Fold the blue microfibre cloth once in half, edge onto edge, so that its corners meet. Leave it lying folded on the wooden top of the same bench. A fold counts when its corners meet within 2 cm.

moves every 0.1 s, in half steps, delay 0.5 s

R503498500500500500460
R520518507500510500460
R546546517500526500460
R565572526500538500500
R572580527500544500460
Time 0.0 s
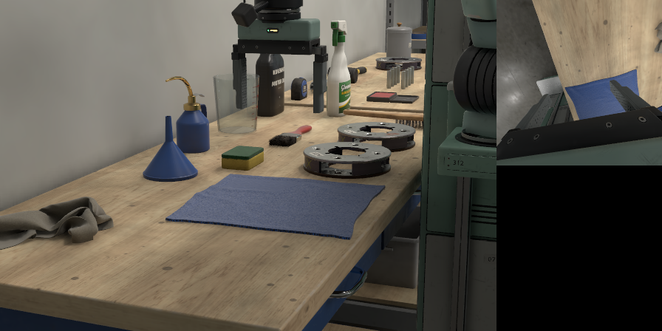C514 R509559547500600500408500540110e581465575

R570584527500544500460
R568586526500544500464
R564590525500544500500
R562594523500544500500
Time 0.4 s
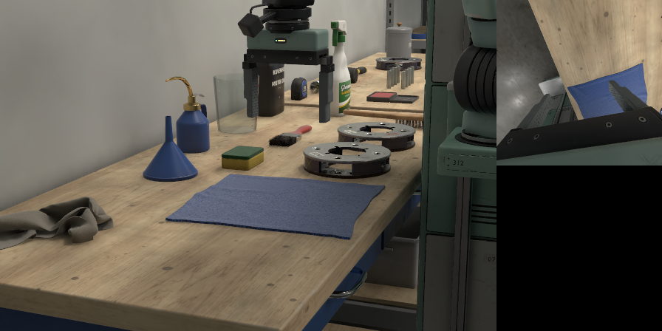C514 R514565549500600500413500549090e582464576

R551596521500544500500
R542600516500544500500
R528578511500534500500
R513540506
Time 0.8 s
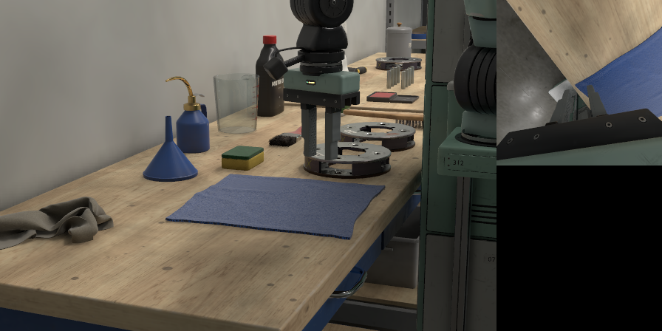C514 R527582554500600500431500572030e584464576

hold
R501498501499500501500
R503498500
hold
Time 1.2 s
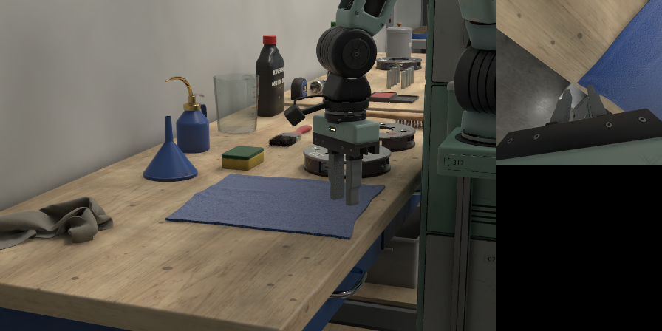C514 R536600557500600500454500589030e578467570

R503506500
R503534500
R504560498
R504564498
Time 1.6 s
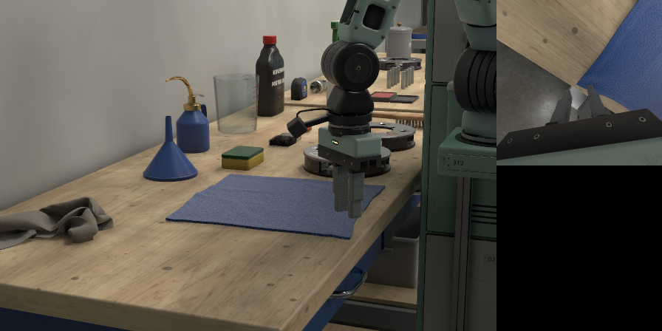C514 R537603558500600500458500591030e574468568

R501546499
R501520501
R501516499500500500500
hold
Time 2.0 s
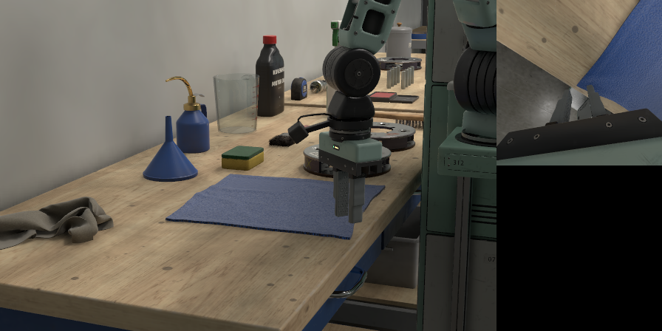C514 R537607558500600500458500591030e572469567

hold
hold
R501508499499500499494
R501504499
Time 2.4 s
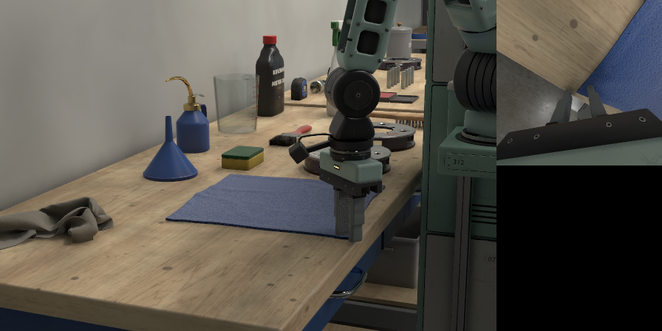C514 R537613557499600501459499591030e564474563

hold
hold
hold
hold
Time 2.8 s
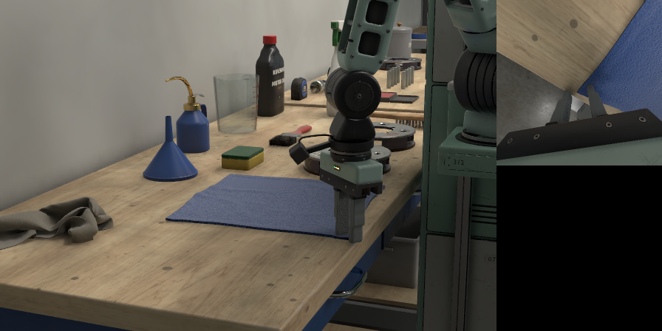C514 R537613557499600501459499591030e564474562

R501504499497498500494
R503504497497498500494
R503504497499500499494
R504504498499500499494
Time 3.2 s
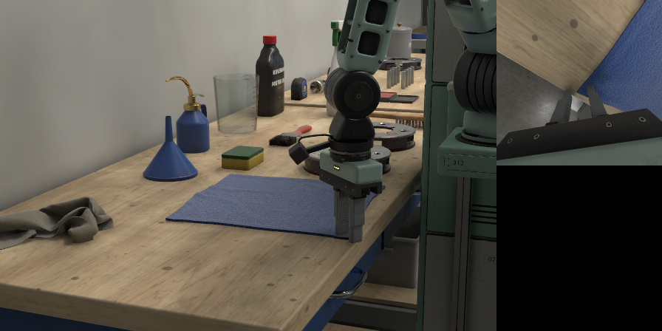C514 R537613557500600501459499591027e565474562

R504504498499500499494
R504504498499500499495
R504504498499500499497
R504504498499500499497
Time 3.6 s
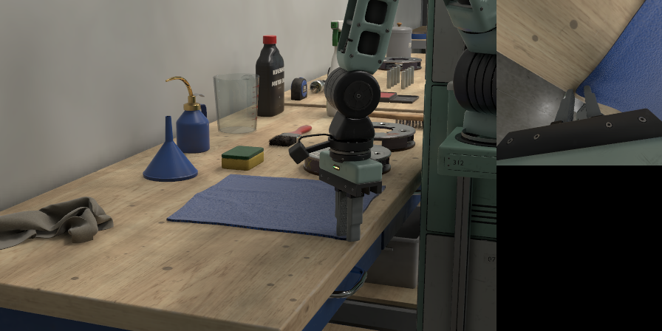C514 R537613558499600501458499591016e564474563

hold
R501504499499500499497
hold
hold
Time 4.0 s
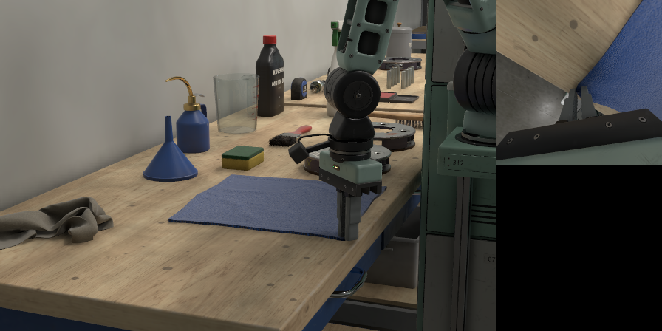C514 R537613558499600501459499591008e564474563

hold
hold
R495478503501488499504
R486452506501474496500
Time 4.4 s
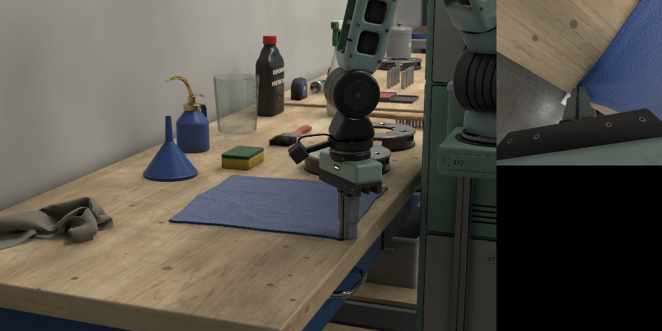C514 R537613557500600501459499591002e564474563

R474430514501464496500
R469424520501460493500
R462426525501460493500
R455428527501460493500
R448436529501460493500
R442442529501460493500
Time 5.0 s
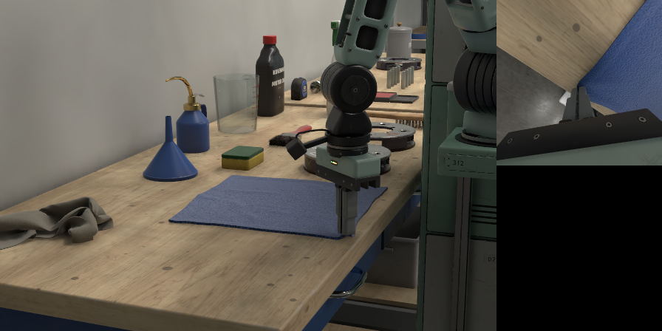C514 R536610558501600501452500588002e567472565

R438450530501460493500
R434456532500460494500
R431466532500460494500
R425472533498460493500
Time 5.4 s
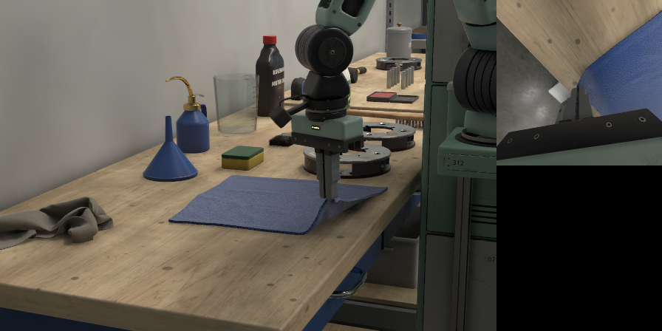C514 R528596562505600502431502573002e573468572

R424482531500460492500
R420490533500460492500
R422500530498460493500
R421508529497460492500
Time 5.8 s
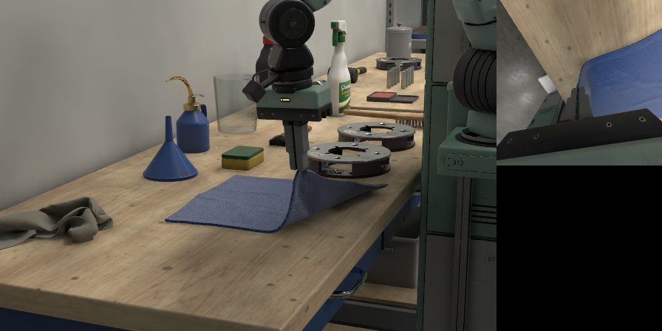C514 R517586568509599504415506552002e571468576

R424518526497462492500
R424528526497462492500
R428536524495462493500
R430544521494460492500
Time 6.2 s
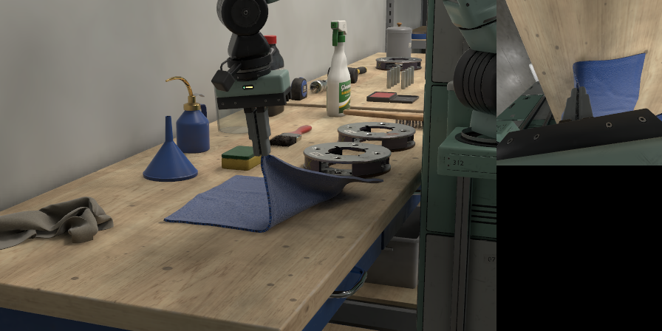C514 R502582574513599506405511528002e561472577

R437552516494460492500
R443560516495460490500
R451566513494462492500
R459566509494464492500
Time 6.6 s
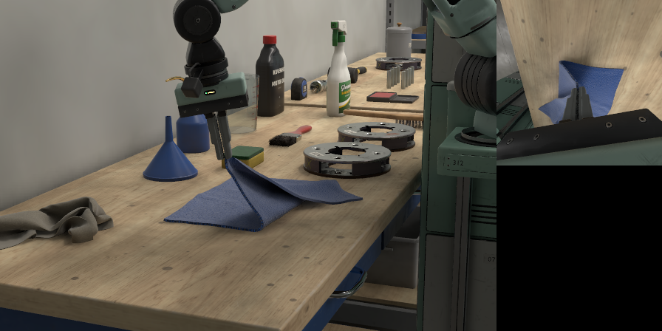C514 R486585579517598508402517502002e548480578

R476544506496476496500
R490518502
R500500500
R503498500500500500500
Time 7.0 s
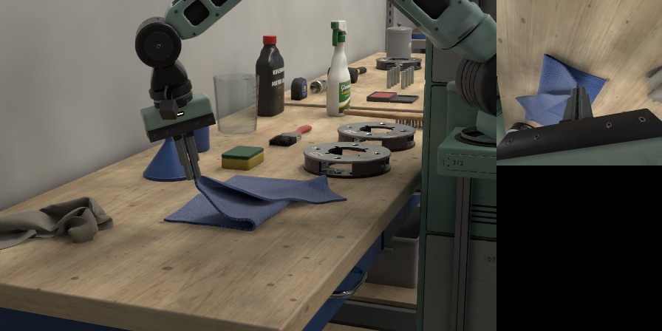C514 R473595582521597510406523476002e534493580

hold
hold
R487506502
R476516503
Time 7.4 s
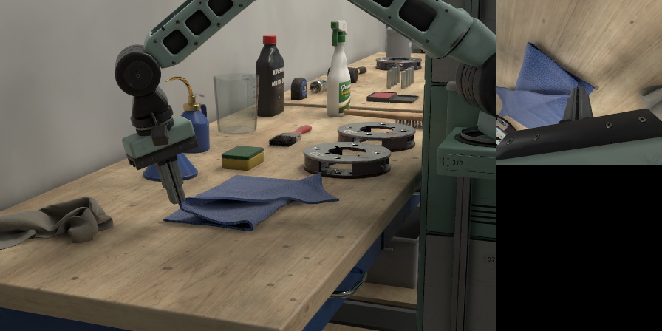C514 R468604584523597511412526460002e526502582

R475526504
R485530502
R493520502
R499510501
hold
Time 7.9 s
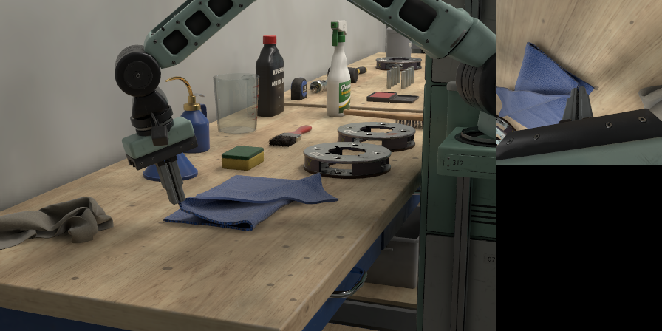C514 R467605584523597511412526460002e526503582

hold
hold
hold
hold
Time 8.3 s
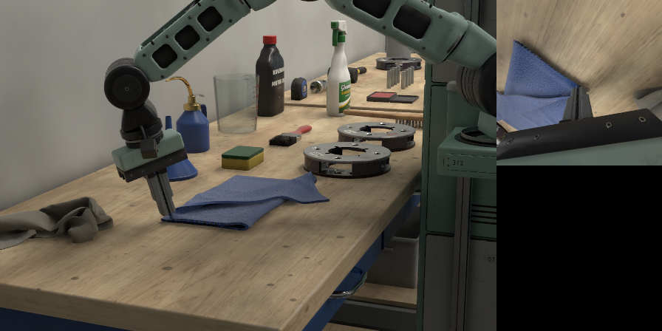C514 R463610584524597511412526460002e522509582

R504496501
R504494501
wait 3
R503498500500498500538
hold
